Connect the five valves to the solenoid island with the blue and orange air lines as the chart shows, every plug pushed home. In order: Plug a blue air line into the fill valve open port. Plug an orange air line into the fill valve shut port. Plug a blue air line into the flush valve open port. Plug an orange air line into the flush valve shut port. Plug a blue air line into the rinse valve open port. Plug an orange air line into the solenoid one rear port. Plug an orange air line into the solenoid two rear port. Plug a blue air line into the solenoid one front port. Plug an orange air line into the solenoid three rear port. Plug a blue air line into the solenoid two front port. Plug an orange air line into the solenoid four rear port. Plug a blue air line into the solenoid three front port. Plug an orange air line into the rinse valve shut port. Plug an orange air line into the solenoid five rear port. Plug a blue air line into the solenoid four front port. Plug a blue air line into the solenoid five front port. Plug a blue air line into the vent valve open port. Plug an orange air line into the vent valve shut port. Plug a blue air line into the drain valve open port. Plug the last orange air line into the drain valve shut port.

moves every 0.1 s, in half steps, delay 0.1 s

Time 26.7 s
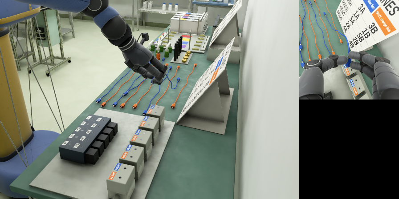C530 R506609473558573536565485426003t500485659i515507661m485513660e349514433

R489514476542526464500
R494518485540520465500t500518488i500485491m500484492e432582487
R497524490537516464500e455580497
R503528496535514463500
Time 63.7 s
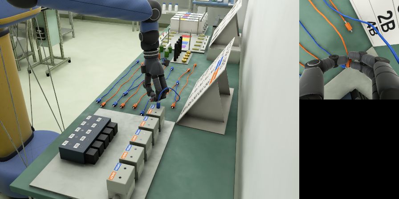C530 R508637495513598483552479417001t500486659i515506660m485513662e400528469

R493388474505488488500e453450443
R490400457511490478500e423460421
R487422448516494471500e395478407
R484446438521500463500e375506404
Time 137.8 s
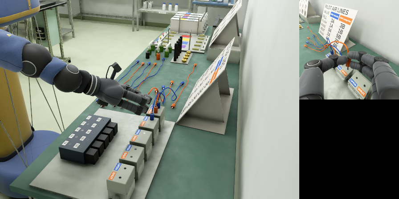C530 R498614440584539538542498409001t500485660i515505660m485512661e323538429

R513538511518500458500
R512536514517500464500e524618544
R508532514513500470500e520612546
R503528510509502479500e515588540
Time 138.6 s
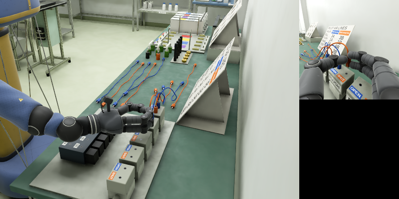C530 R501625441591502542542498409001t500485660i515505660m485512661e326566439

Re506520511
hold
hold
hold
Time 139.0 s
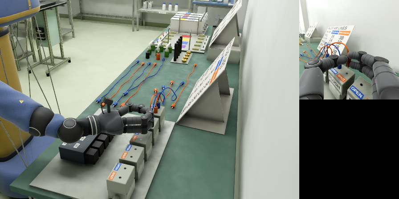C530 R502625441591501541541498409001t500485660i515505661m485512662e326568440

R492510502498500496500e503524514
R486522503497500495500e500540521
R491522505t500516490i500488493m500486492e506534519
R501508506499500498500t500515490e514520513
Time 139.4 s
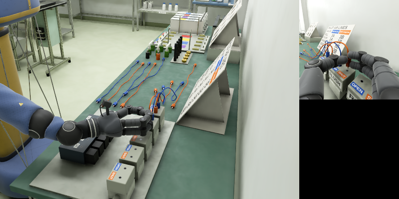C530 R500629441591500541541496409001t500485660i515505661m485512662e325572442

R506500506e516512509
R506502506
R502502504t500516490i500488492
R499504503t500518488i500486491m500484491
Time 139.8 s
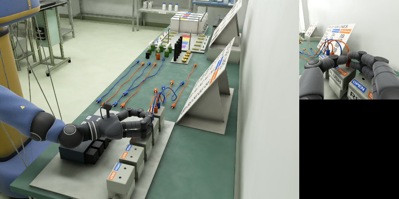C530 R501630442591499541541495409001t500485660i515505661m485512661e326573443

R497506504t500519487i500485490m500483490
R496508502t500520487i500484490m500482490
hold
Rt500520486
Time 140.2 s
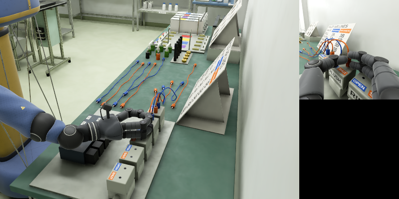C530 R501630442591499541541495409001t500485660i515505661m485512662e327574443

hold
hold
R497510504
R497516504
R498520501
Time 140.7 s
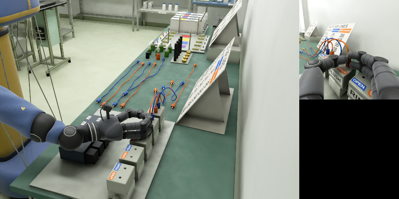C530 R501631441591499541541495409001t500485660i515505661m485512662e327574443

R498524501
hold
hold
R498512501
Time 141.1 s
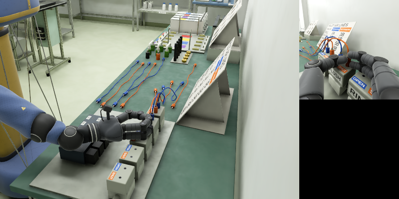C530 R501632441591500541541494409001t500485660i515505661m485512662e328574444

R496504502
R496502502
R496500502
hold
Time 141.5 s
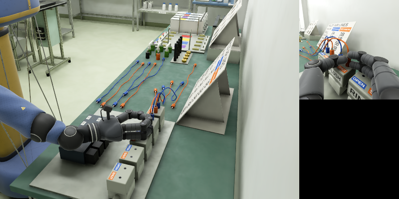C530 R501632441591501541541494409001t500485660i515505661m485512662e327574443

R497500504
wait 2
R497498504t500518487i500488491m500485490
R497496504t500508494i500499496m500495495
Rt500496497i500512499m500506497
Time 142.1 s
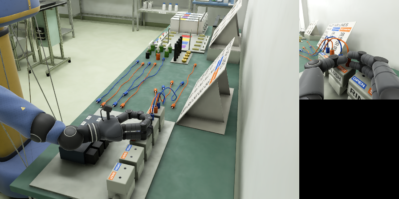C530 R501632441591500541541494409001t500485660i515505661m485512662e327573443

Rt500491499i500516500m500511499
R496496505t500490500i500517500m500511499
R496496505t500494500i500509500m500510500
R495494503m500506500
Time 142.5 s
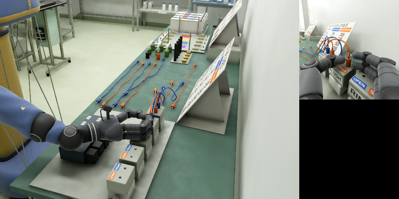C530 R501632442591500541541495409023t500476659i515522660m485522660e326574443

R491494500m500504500
R478490494
R464484488m500500501
R446476480m500498500
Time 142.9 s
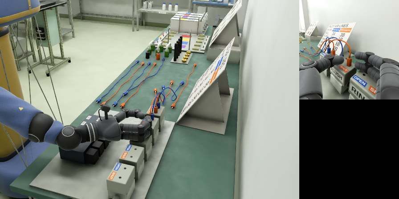C530 R497631441591500541541495409027t500475658i515523660m485526660e322572441

R433468482498500501500m500496500
R436448503496498514500
R447430536492498527500e429410452
R466426559488500536500e447400456
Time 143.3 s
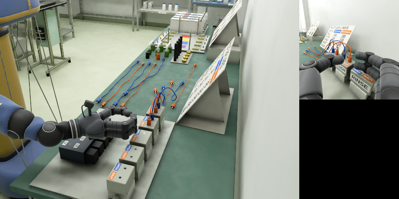C530 R485623439591506541541496409025t500475658i515523660m485523660e306559433

R481438574486498542500e475406466
R492450577483498544500
R493464579478498544500
R493474579474494544500
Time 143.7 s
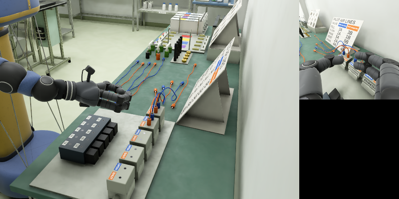C530 R481612454585537538541499409025t500475658i515523660m485523660e303542427

R493478579471492543500
R495482578468490542500
R496486580467486541500e595480507
R497488579466484541500e615480515
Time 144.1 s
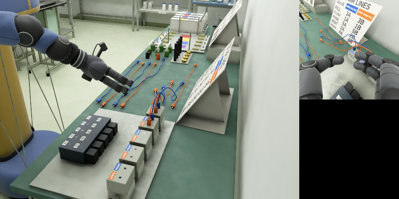C530 R479610470568566531547493412025t500475658i515523660m485523660e315537427

R497490579466480541500e633478523
R497494582466476541500
R498496583466474541500
R499496582467474541500
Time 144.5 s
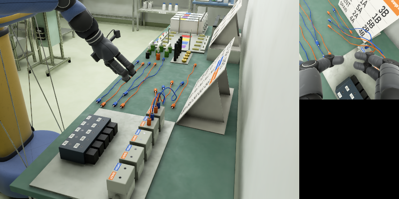C530 R478609486543588520562488423025t500475658i515523660m485523660e343532433

R499498582471476539500e655462564
R497502579478478535500e637458564
R496502573482482530500e620448562
R494504569483482527500e609430562
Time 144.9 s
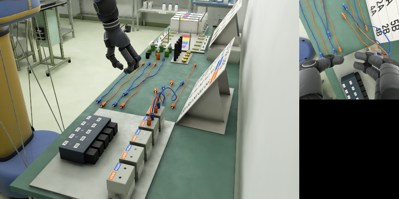C530 R477610501517598508577492437025t500475658i515523660m485523660e370524444

R495510583486480524500e604418566
R494520601490478519500e601418573
R490540608493478513500
R489556602497480506500e572434566
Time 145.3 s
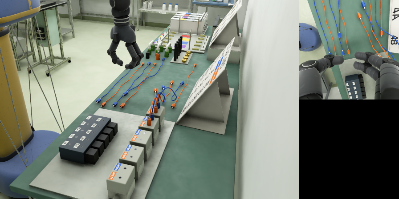C530 R475614519501600500586499450025t500475658i515523660m485523660e390509458

R488578582499486503500e556450554
R491582559500490500500
R490590540e525550525
R496576523e512556514
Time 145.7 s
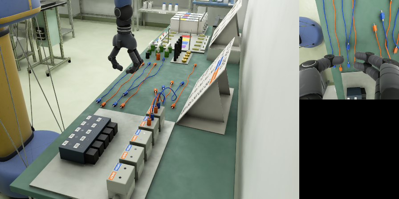C530 R473632535499600499591501458025t500475658i515523660m485523660e400507468

R497558511e503552505
R498538505e498542501
R497520504e497522499
R497510504
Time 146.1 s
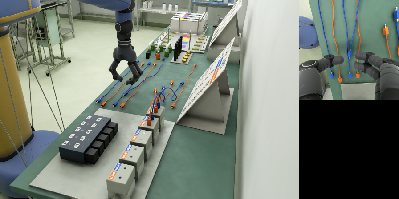C530 R473643536499600500591501458025t500475658i515523660m485523660e401515469

R500502504
hold
hold
R503516501503500505500t500501500i500499500m500499500
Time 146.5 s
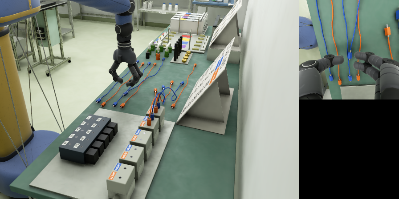C530 R473645537499600500591501458025t500475658i515523660m485523660e401516469

R505536502505502509500
R506546503505502509500t500504499i500497499m500497499
R504540503503502505500t500501500i500499500m500499500
R501528502t500503499i500497499m500497499
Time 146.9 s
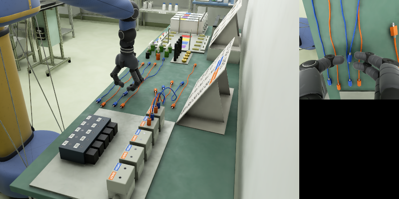C530 R475652537494600503590507457021t500478658i515521659m485521659e403522472

R497520504500500500500t500499501i500500501m500501501
R497510504i500501501
R499504503
hold
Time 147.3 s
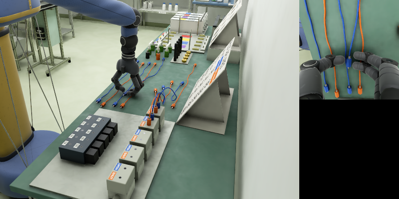C530 R474657537493600503590508457021t500477658i515521660m485521660e404524473

hold
Rt500504500i500496500m500496500
Rt500505500i500495500m500495500
Rt500505500i500495500m500495500
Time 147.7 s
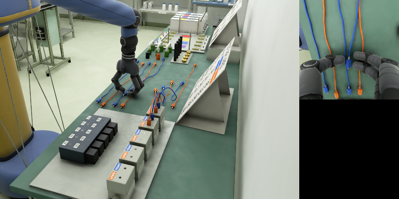C530 R475657537493600503590508457016t500480659i515519660m485519660e404524473

Rt500504500i500495500m500495500
Rt500503500i500495500m500495500
Rt500503500i500495500m500495500
Rt500504500i500495500m500495500
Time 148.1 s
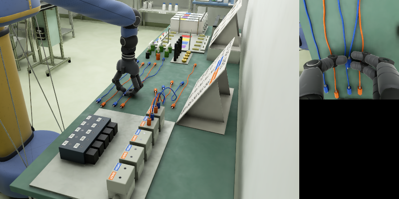C530 R475657537493600503590508457007t500484659i515513660m485514661e404524473

Rt500499500i500495500m500500499
Ri500495500
Ri500494499
Ri500494499
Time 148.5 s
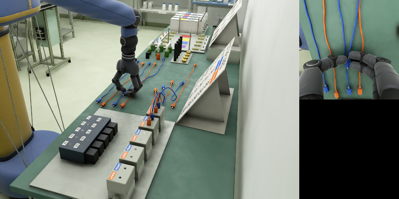C530 R475657537493600503590508457005t500483659i515508661m485513660e404524473

Rt500504498i500498498m500498499
Rt500505498i500498498m500497499
R498492501e504494503
R498486501t500504498
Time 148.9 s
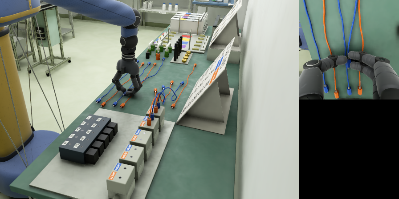C530 R475657537493600503590508457004t500484659i515507660m485513660e404523473

R499476503t500505498m500496499
R497470504t500505497i500497498m500496498
R497474504t500506497i500496498m500495498
R496482502
